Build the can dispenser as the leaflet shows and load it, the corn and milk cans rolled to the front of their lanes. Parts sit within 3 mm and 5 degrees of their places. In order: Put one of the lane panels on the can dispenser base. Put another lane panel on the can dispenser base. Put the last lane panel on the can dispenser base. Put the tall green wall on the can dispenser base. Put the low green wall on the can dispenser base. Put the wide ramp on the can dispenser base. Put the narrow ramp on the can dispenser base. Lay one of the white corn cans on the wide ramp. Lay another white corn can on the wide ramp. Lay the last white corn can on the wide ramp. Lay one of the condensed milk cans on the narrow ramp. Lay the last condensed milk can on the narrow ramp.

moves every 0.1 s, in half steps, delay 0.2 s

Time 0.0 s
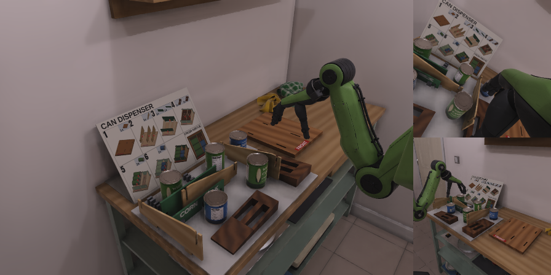C531 R558615454499600500435500576096t515488623i521606624m504606625r487607622e606625405

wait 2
Ri501500500r500489501
Ri502500500m501500500r500458494
Ri502500500m502500500r502437467
Rr503449447
Rr502477457
Rr501496479
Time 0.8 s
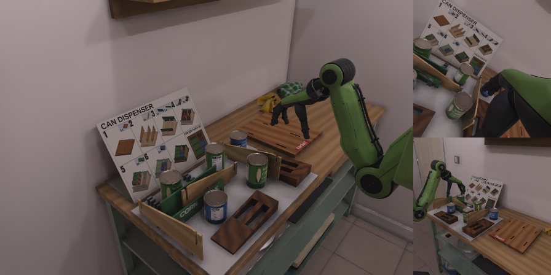C531 R558615454499600500435500576096t515488623i523605624m505606625r488551603e606625405

Rr500499493
Rr500500495
R500496500
R500490500r500501498e500490500
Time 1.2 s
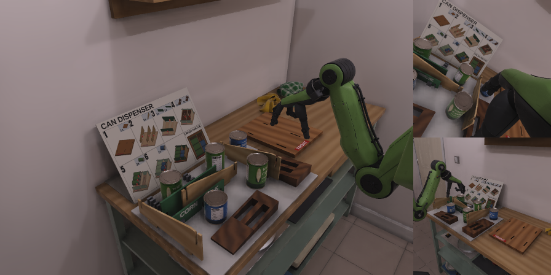C531 R558615454499600500435500576096t515488623i523606624m506606625r490539569e606625405

R500488500e502486498
hold
hold
R500500500
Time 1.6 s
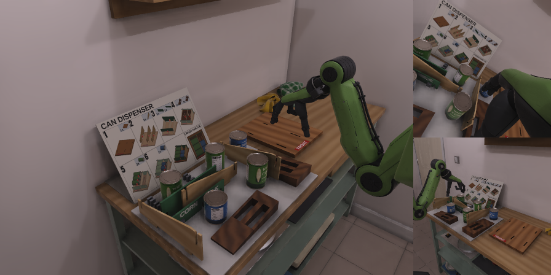C531 R558613454499600500435500576096t515488623i523606624m506606625r490540566e606623405

hold
hold
hold
B500500504
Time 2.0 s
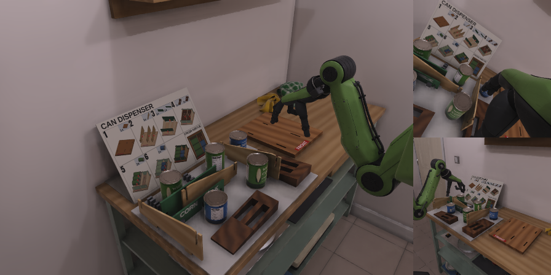C531 R558613454499600500435500576096t515488623i523606624m506606625r490540566e606623405

B500500511
B500500519
B500500527
R498500498 B500500535
B500500542
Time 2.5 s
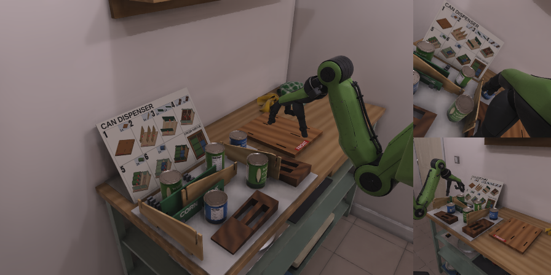C531 R554613452499600500432500573096t515488623i523606624m506606625r490540566e603623405

B500500548
B500500554
B500500560
B500500566
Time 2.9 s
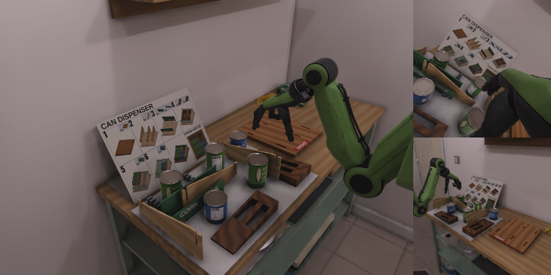C531 R541613445499600499424500565096t515488623i523606624m506606625r490540566e596623404

R498500498 B500500571
B500500575
B500500578
B500500580
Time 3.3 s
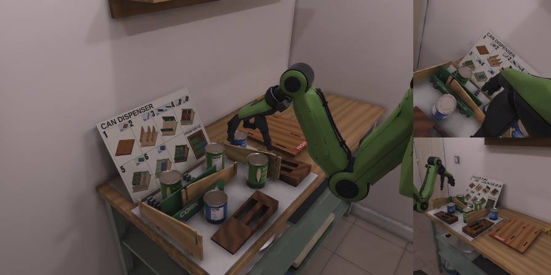C531 R522613430499600499413500549096t515488623i523606624m506606625r490540566e584623400

B500500583
B500500584
B500500585
B500500585
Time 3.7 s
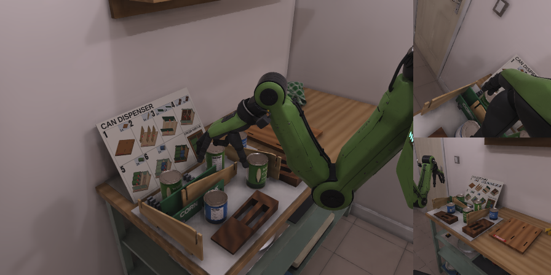C531 R500613404500600499403500524096t515488623i523606624m506606625r490540566e567623390

B500500584
B500500582
B500500580
B500500576
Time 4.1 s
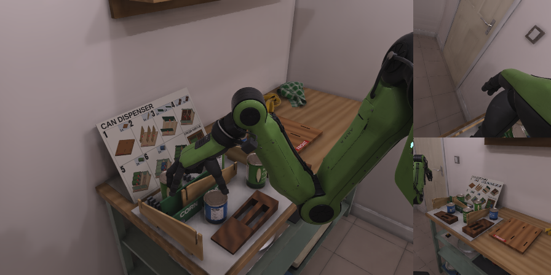C531 R487613374500600499400500499096t515488623i523606624m506606625r490540566e555623378

B500500572
B500500568
B500500563
B500500557
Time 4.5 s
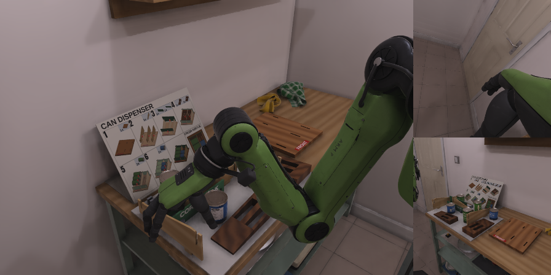C531 R483613350500600499402500479096t515488623i523606624m506606625r490540566e549623368

B500500551
B500500544
B500500537
R500500502 B500500530
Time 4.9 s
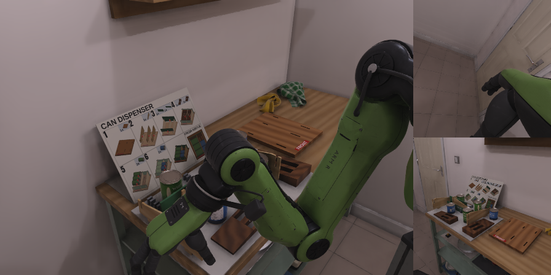C531 R483613328500600499407500463096t515488623i523606624m506606625r490540566e545623357

B500500522
B500500514
B500500507
hold
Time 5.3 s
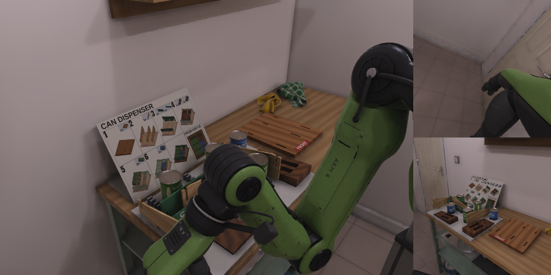C531 R484613316500600499411500454096t515488623i523606624m506606625r490540566e543623351

hold
R491522520499506508500t500502501i500496501m500498500
R483546542501510516500t500510501i500486501m500489500
R483562564500514522500t500511501i501486501m500488500
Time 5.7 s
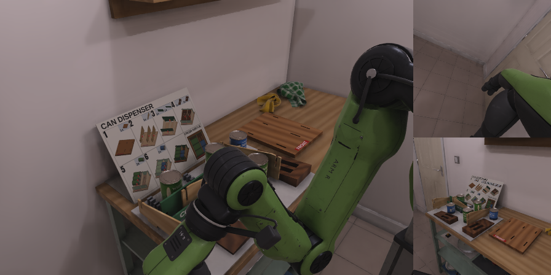C531 R484613315499600499411499454096t515488623i523605624m506606625r490540566e545624353

R484566578499514527500t500514501i501489500m500488500
R485570584499512529500t500512500i500489500m500488500
R487568584499508527500t500512500i500489500m500488500
R488564581498504523500t500512500i500489500m500488500
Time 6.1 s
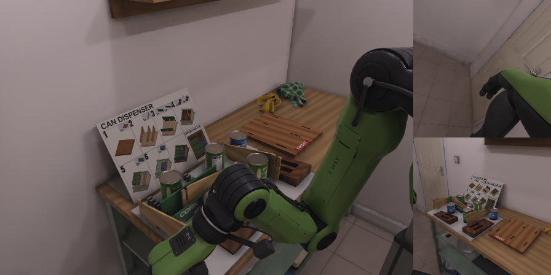C531 R480626329482598500409484463075t515502625i524590626m506593625r490540566e558628380

R489558583495498519500t500511500i500488500m501488500
R489552587495494515500t500510500i500488500m501488500
R488546592494488511500t500509500i500488500m500488500
R482540593495484505500t500509500i500494500m500489500
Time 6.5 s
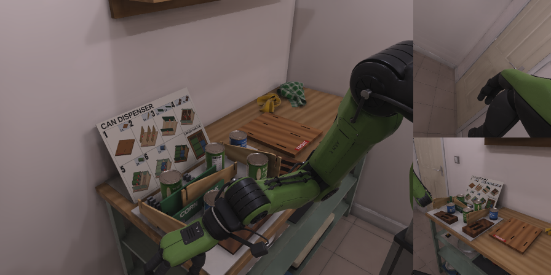C531 R478638345469595499411470465049t515514625i524577626m506579625r490540566e566621405

R477536589494480499500t500509500i500496500m500495500
R475532588493478493500t500504500m500497500
R475526588494476489500
R475512588497476482500t500506499i499496499m500496499r500500499
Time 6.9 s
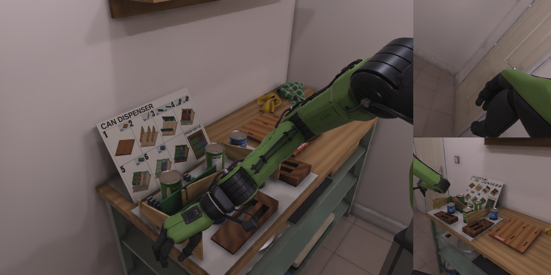C531 R474647364465593492417465457026t515525625i524566626m507566625r490540566e560596434

R475500586498478478500t500502500i500499500m500499500r500500501
R474492582497478474500r500500501
R478488583499478472500
R487486586503480469500i500501500
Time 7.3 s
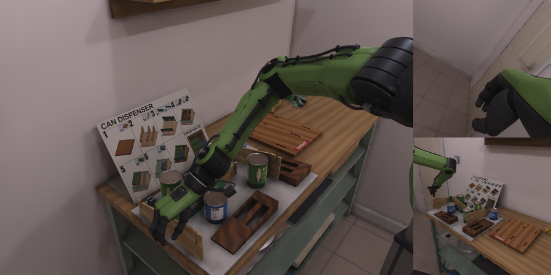C531 R469651385482597483422475442018t515530624i523563625m506563625r490540566e540563444

R497486586504482467500r500500499
R509490574505486471500
R517496558504490477500
R512500532504494487500
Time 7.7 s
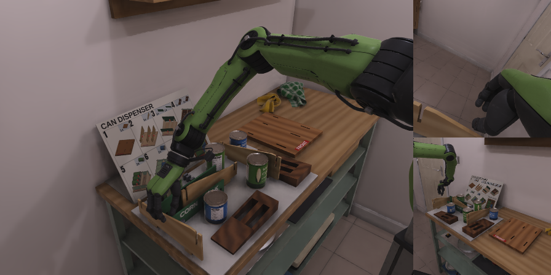C531 R467648404506598483428493431020t515529625i524564626m506564625r490540566e527550439

hold
R502500500
hold
R499498496
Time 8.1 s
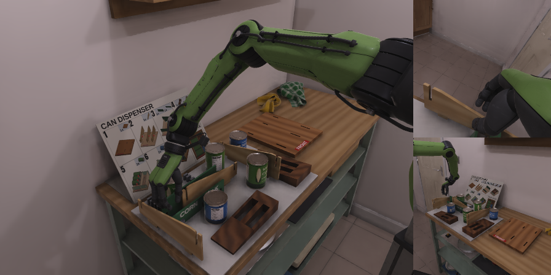C531 R470648409515598485430500429020t515529625i524564626m506564625r490540566e525548438

R491488481500498500500
R483478471500496500500
R486482476500496500500
hold
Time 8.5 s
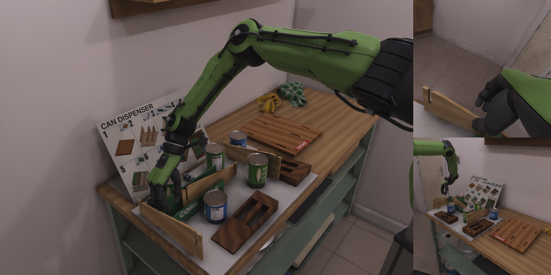C531 R469647407515598485431500428020t515529625i524564626m506564625r490540566e524547437

R500498498
hold
hold
hold
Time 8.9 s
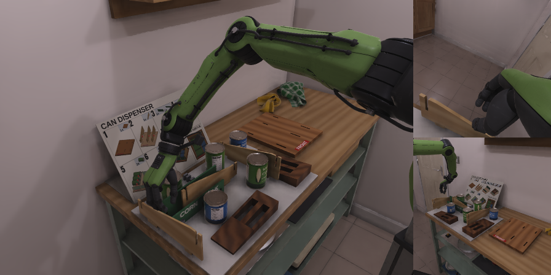C531 R467645405515598485432500427020t515529625i524564626m506564625r490540566e522546436

hold
R502500498
hold
hold
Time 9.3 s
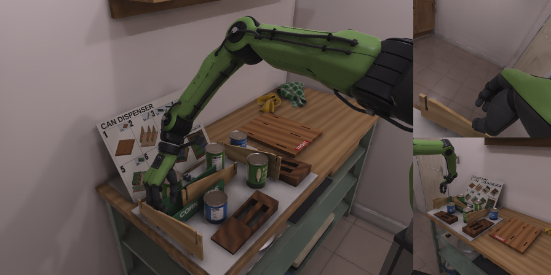C531 R467645405515598485432500427020t515529625i524564626m506564625r490540566e522546436

hold
R500504500
R500516500e500518500
R500534500e500534500
R500548500e500544500
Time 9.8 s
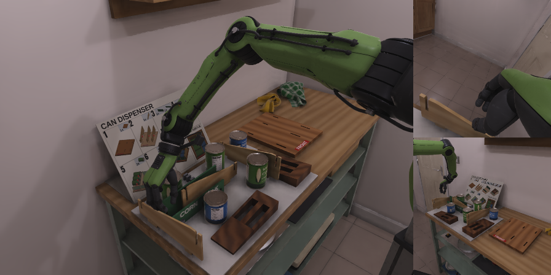C531 R467646405515598485432500427020t515529625i524564626m506564625r490540566e522546436

R498554500e502548502
R498552500e502546502
R498544498e500544500
R498530498e498536498
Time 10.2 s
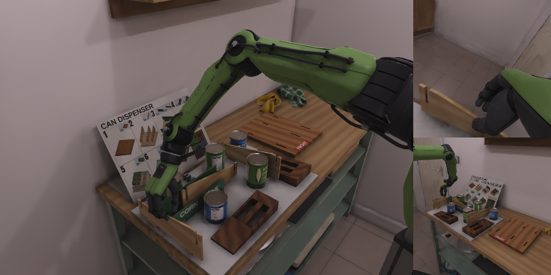C531 R467656405515598486431500427020t515529625i524564626m506564625r490540566e523557436

R498514498
hold
R502498500
hold
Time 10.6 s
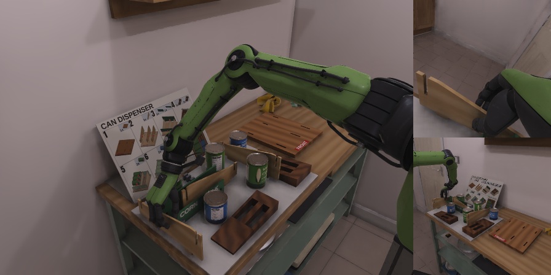C531 R467661405515598485431500427020t515529625i524564626m506564625r490540566e522562436

hold
Rt500506500i500494500m500495500
hold
Rt500506500i500494500m500494500
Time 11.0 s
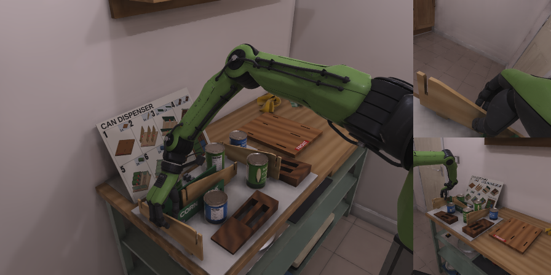C531 R467661405515598485432500427020t515529625i524564626m506564625r490540566e522562436

Rt500506500i500494500m500494500
Rt500505500i500494500m500494500
Rt500505500i500494500m500494500
Rt500505498i499497499m500498499
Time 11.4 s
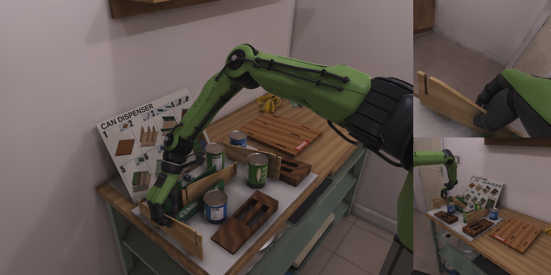C531 R467661405515598485431500427005t515537625i524556626m506556626r490540566e522562436

R500500498t501513495i498495497m499495497r500500498
Rt502521492i498492496m499492495r500500497
Rt502521492i498490496m499491495r500500497
Rm499490495r500500497
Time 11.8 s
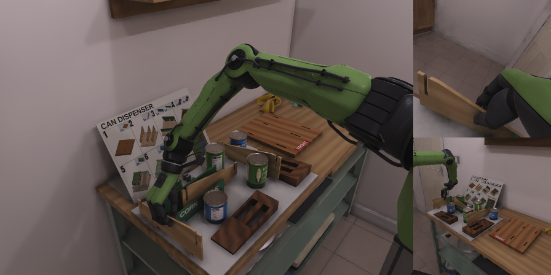C531 R467661405515598485431500427002t515538624i523555626m506555626r490540565e522562436

Rr500497499
Rr500497499
hold
Rr500498500
